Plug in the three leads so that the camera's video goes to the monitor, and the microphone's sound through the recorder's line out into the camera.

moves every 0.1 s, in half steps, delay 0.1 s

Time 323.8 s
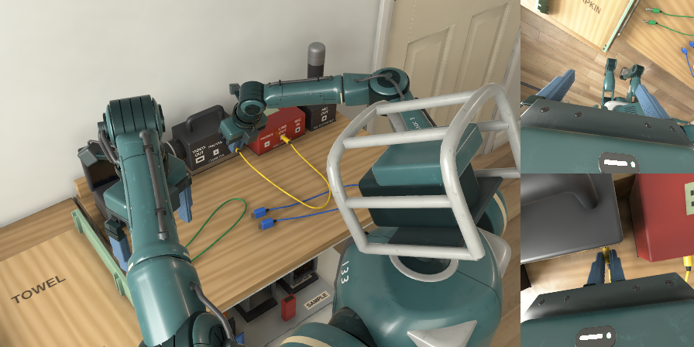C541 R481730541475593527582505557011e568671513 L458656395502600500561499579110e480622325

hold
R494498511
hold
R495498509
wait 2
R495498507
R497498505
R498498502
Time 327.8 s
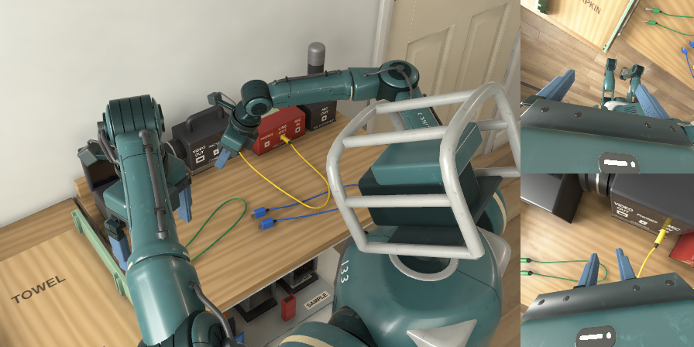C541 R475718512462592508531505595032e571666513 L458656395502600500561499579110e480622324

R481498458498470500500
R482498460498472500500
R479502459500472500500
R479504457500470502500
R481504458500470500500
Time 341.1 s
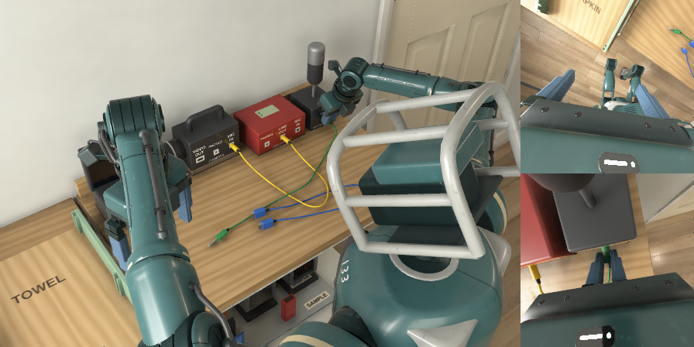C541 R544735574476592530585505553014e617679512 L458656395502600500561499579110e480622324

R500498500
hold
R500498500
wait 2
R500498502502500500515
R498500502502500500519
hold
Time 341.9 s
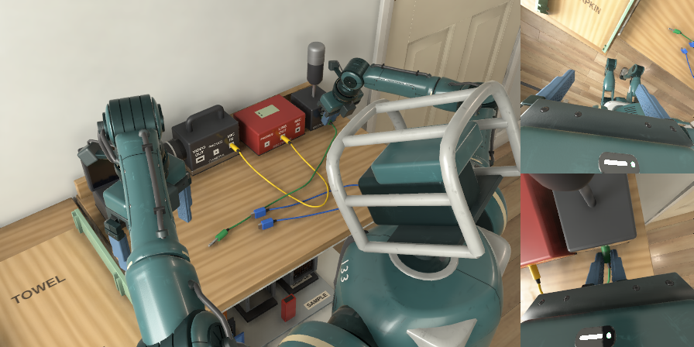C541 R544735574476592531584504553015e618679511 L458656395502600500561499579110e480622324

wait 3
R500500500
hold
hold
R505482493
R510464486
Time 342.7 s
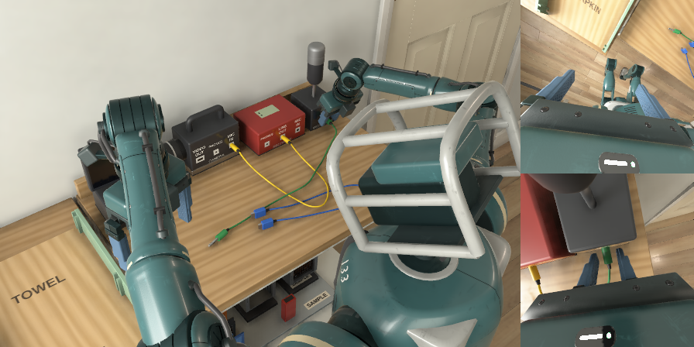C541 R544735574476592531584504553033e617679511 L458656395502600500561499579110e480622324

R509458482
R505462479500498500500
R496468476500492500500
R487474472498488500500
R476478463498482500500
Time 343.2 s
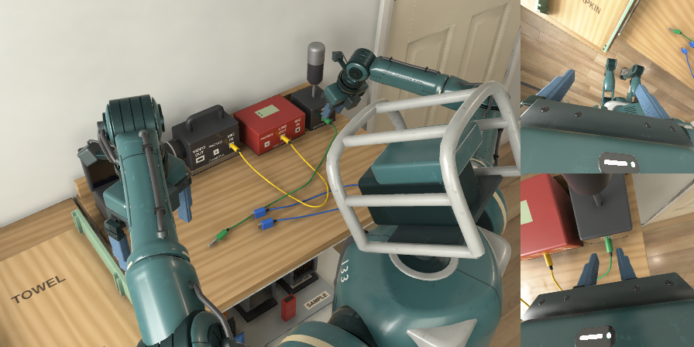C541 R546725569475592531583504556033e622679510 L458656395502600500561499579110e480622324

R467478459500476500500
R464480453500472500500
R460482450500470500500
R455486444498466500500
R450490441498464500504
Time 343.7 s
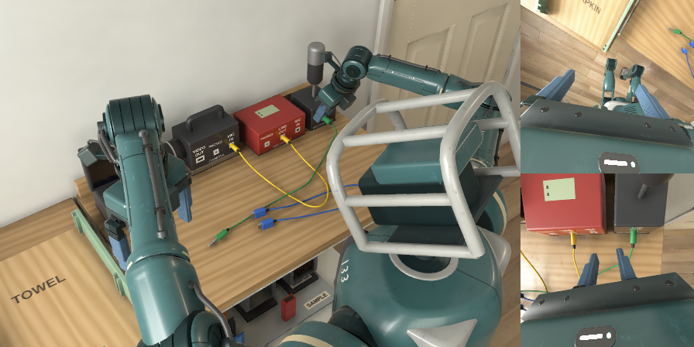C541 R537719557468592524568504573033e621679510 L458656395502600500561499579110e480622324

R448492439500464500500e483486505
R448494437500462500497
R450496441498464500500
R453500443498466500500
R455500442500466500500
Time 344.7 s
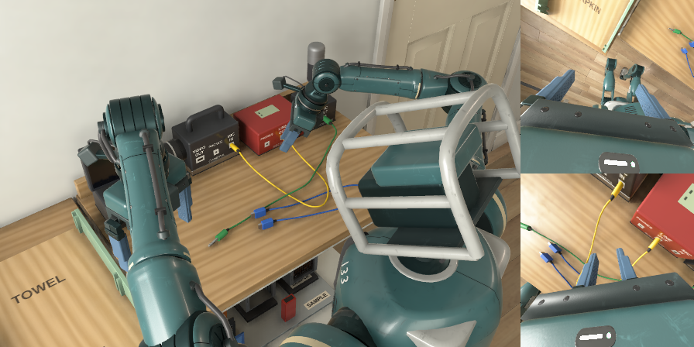C541 R512717525461592499509505599034e608673514 L458656395502600500561499579110e480623325

R456506440500470500497
R458508442500470500500
R456508440500470500500e456490505
R456510438500468500500
R456512440498468500500
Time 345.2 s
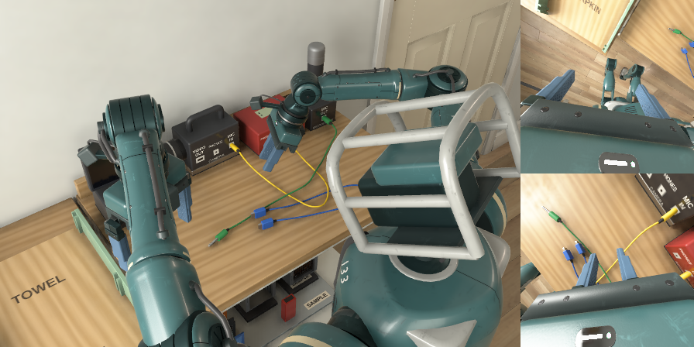C541 R500719509463592488481505598035e597671515 L458656395502600500561499579110e480622325

R458514442498470500500
R460514441500472502504e449494498
R461516443500472502500
R463516445500474500500
R465518447500474500497
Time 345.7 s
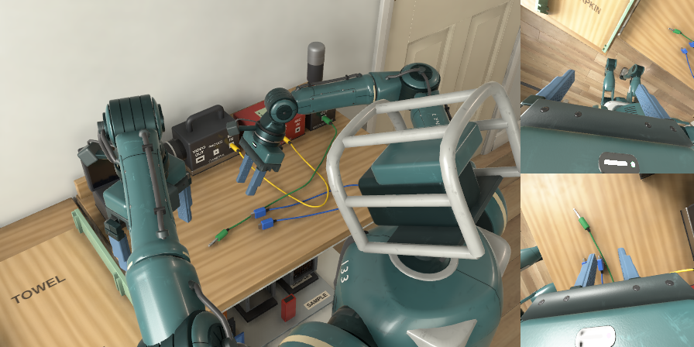C541 R489723493468592477453505588039e582670515 L458656395502600500561499579110e480622324

R468520450500474500500
R469524456500476500500
R472526462500480500500e458508490
R477528469500482500500
R480538479500484500500
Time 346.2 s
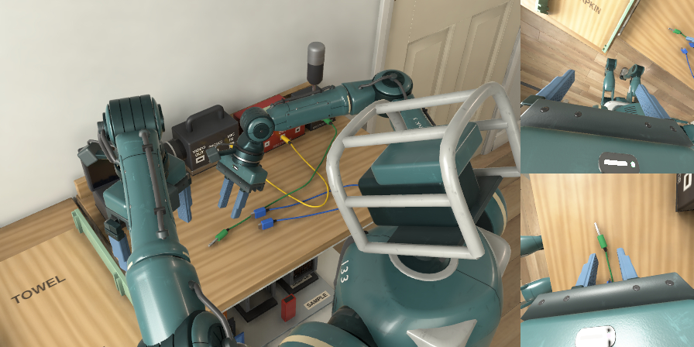C541 R480729480474592471434506575036e568672513 L458656395502600500561499579110e480622325

R483548484498486502500
R488542488500492502500
R493528491500496500500
R497514494500498500500
R499506496500498500500
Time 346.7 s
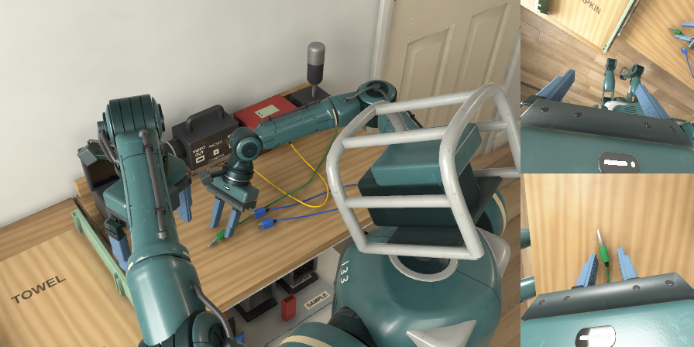C541 R476739476477592468426505567036e562678512 L458656395502600500561499579110e480622325

hold
hold
hold
R506500497500498500495
R509498494500498500493
hold
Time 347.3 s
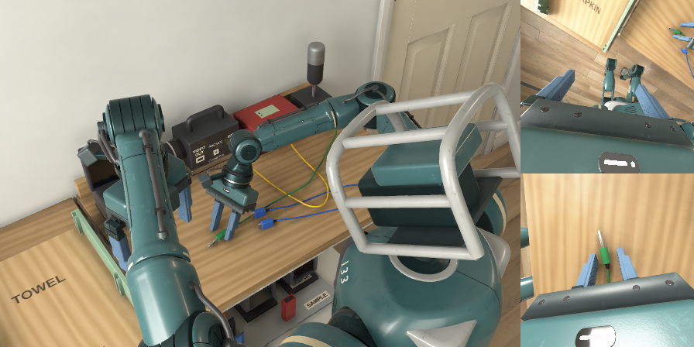C541 R476740475478592468425505566036e562678512 L458656395502600500561499579110e480622325

R502500498
R500500500500500500472e500494500
R500500500
hold
hold
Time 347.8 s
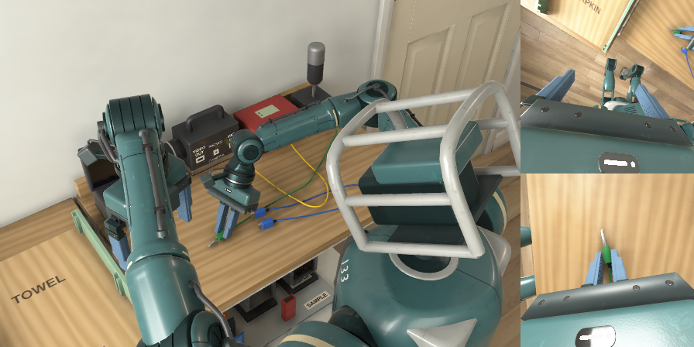C541 R477739475478592468425505566015e562677512 L458656395502600500561499579110e480622324

hold
hold
R498484502500506500500
R495464509500514500500
R491448518500522500500
R488442526500530500500e512464498
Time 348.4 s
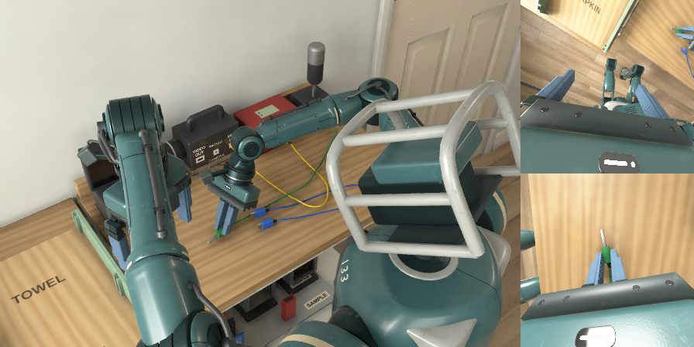C541 R477736475476592469429505570014e563676512 L458656395502600500561499579110e480622324

R491452530500534500500
R497464531500532500500
R501472534500532500500
R504476538500532500500
R507478541500534500500
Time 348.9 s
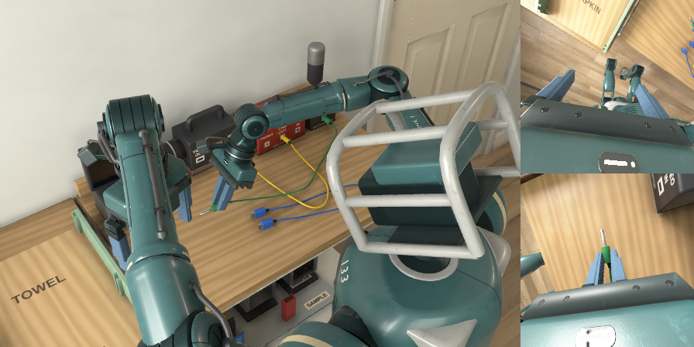C541 R475724483468592477453505588014e567668512 L458656395502600500561499579110e480622324

R509480543500534500500e522480501
R509480545500532500500
R509480547500532500500
R513484546502532500500
R519490544502532500500
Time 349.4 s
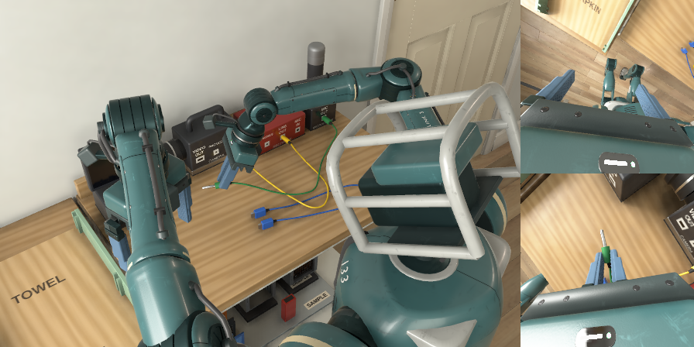C541 R477718495462592488483506598014e573664513 L458656395502600500561499579110e480622324

R525492543500532500500
R529492542500534500500e531488501
R533494541500534500500
R537496541500534500500
R541498540500534498500
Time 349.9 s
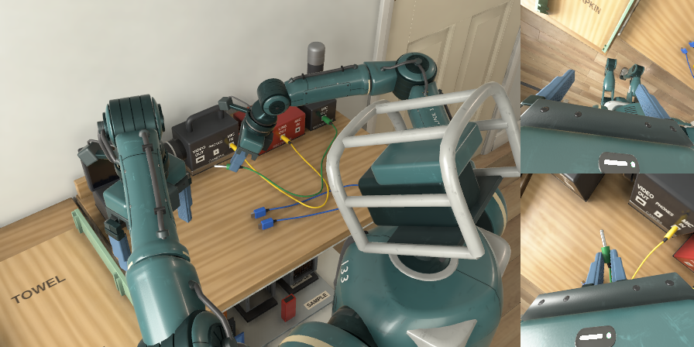C541 R484716506460592501515505599014e581662513 L458656395502600500561499579110e480622325

R545498544500534498500
R548498547500534500500e540498500
R552500550500536500500
R557502554500536500500
R557504556500532500500
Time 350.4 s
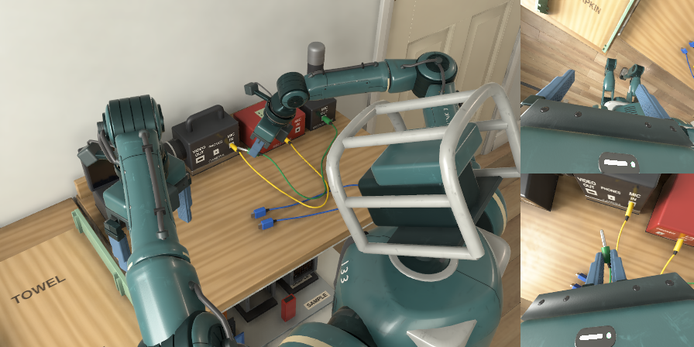C541 R496715519463592514546506588014e592662514 L458656395502600500561499579110e480622325

R561504555500530498500
R563504553502528498500e546510497
R565506555502526500500
R568506558500524500500
R569514564500522500500
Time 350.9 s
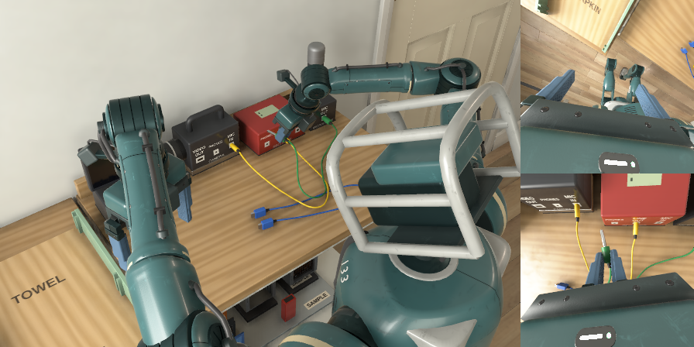C541 R513716534468592524569505572014e605666513 L458656395502600500561499579110e480622324

R565522567500520500500
R558530558500516498500
R546536545502512498500e525516494
R529548530502508500500
R518556522
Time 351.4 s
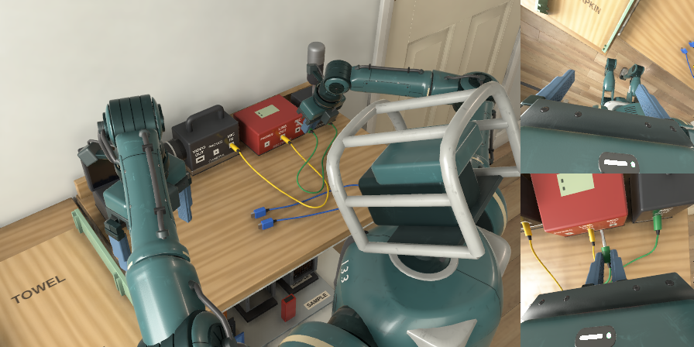C541 R529723550474592529580505559014e616673511 L458656395502600500561499579110e480622324

R508550513502502500500
R497532507
R494514503
R496506503
hold
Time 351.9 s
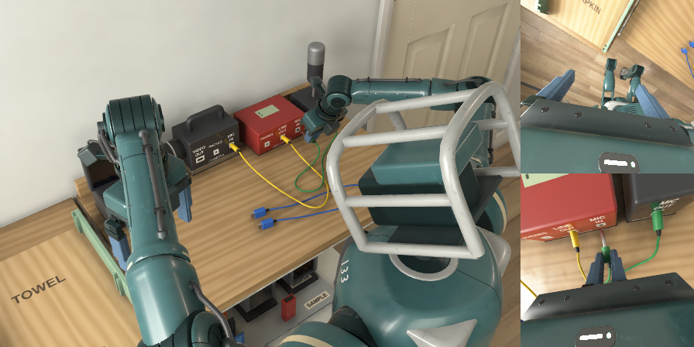C541 R531734553474592530582504557014e616676512 L458656395502600500561499579110e480622324

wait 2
R500500500
R498502502
hold
R497502505
R497502507
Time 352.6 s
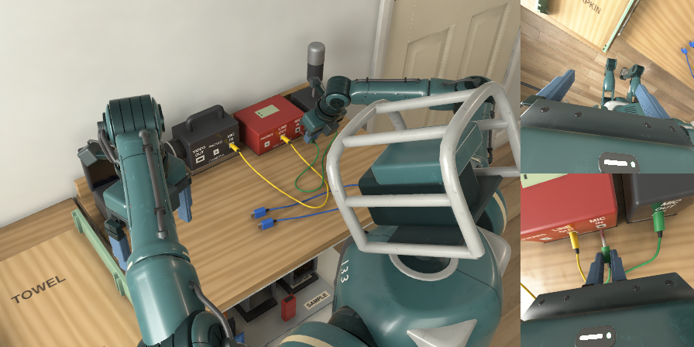C541 R531734554474592530582504558014e615676512 L458656395502600500561499579110e480622324

R497500507
R497500505
R496500503
R496500503
hold
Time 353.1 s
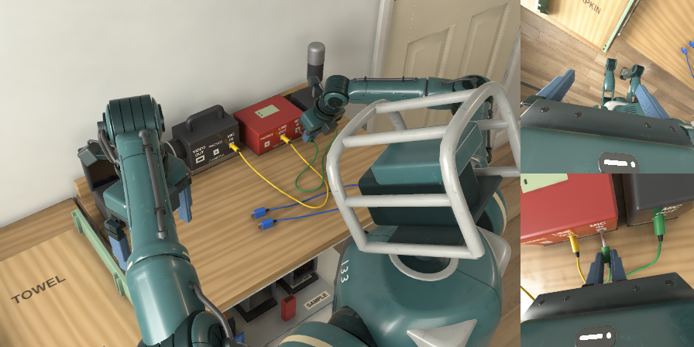C541 R530735555474592530582504557014e614675512 L458656395502600500561499579110e480622324

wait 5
R498498500
hold
R498498502
hold
R498500502
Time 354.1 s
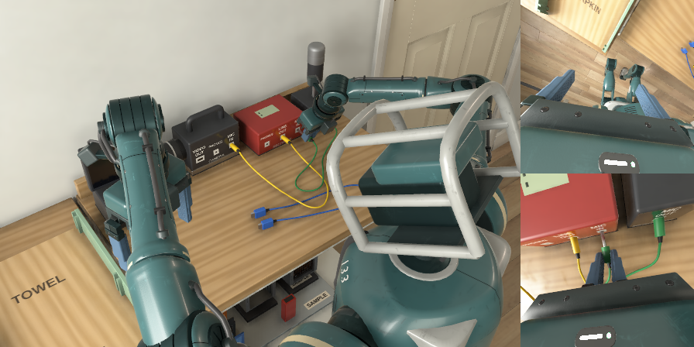C541 R530734556474592530582504557014e613675512 L458656395502600500561499579110e480622324

R496500503
hold
hold
R500500500
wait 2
R496500503
R495500507
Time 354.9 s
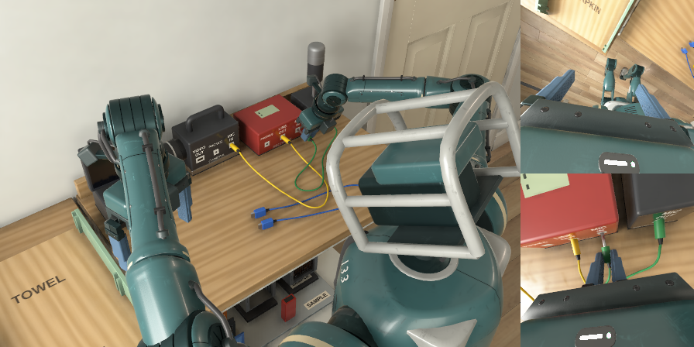C541 R529734556474592530582504557014e613675513 L458656395502600500561499579110e480622324

R491500509
R491500509
R490498512
R490498512
R490500512500500502500
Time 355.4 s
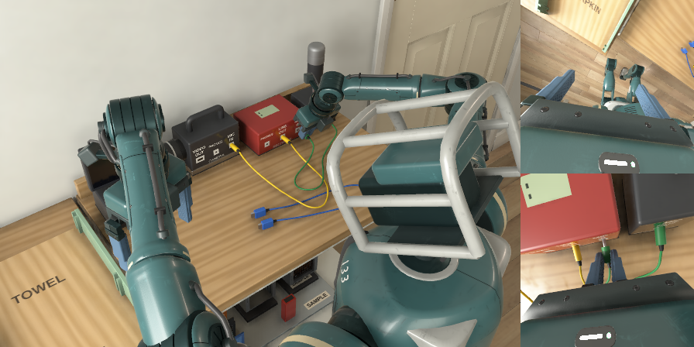C541 R527734558475592530582504557014e610674513 L458656395502600500561499579110e480622324

R488500514
R488500514
R488500514
R490500512
R491500509
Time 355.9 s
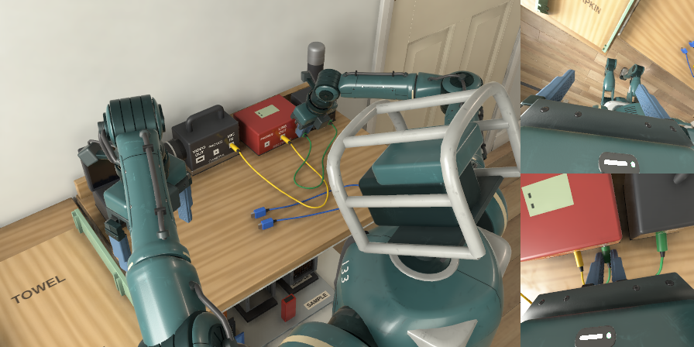C541 R526734561475592530582504557014e608674514 L458656395502600500561499579110e480622324

R491500507
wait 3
R493502507
R493500509
R491500509
hold
R491500509
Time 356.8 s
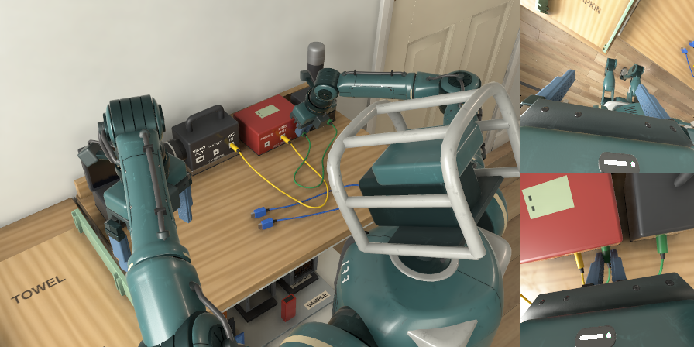C541 R525734561475592529582504557014e607674514 L458656395502600500561499579110e480622324

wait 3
R493500505
R494500503
R496500501
R500500498
R499500496
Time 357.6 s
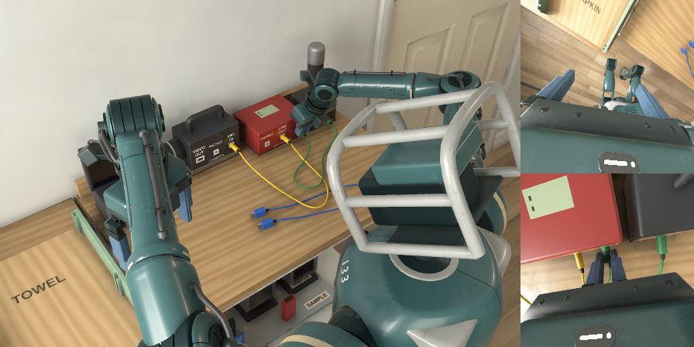C541 R525734561475592530582504557014e607674514 L458656395502600500561499579110e480622324

hold
hold
hold
hold
R499500496500498500514
R499500496500498500518
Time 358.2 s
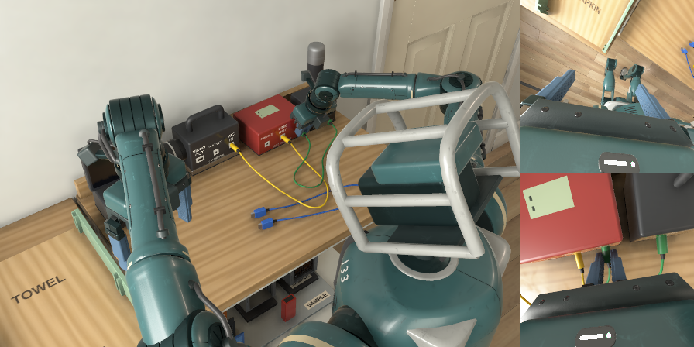C541 R525734561474592530582505557015e608674514 L458656395502600500561499579110e480622324

R500500500500500500500
hold
hold
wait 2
R505484495
R510468488
